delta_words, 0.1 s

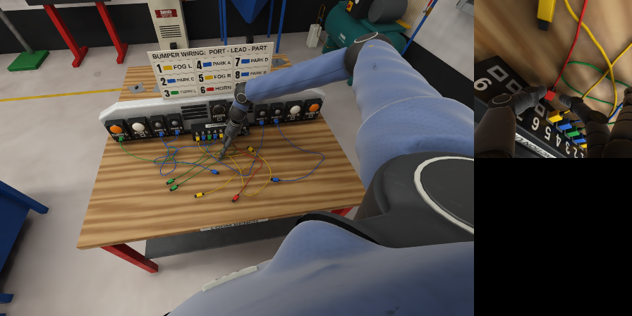R -35 864 777, -16 96 23, -54 11 -83, 75, tips 0 -23 176, 15 126 155, -15 22 178. Base. Head -30 53. Camera 1752, 0 80 60, 100 0 0

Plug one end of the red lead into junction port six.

R down 6 away 3 tipaway 0 open 1t500499500m500500500 B500500500
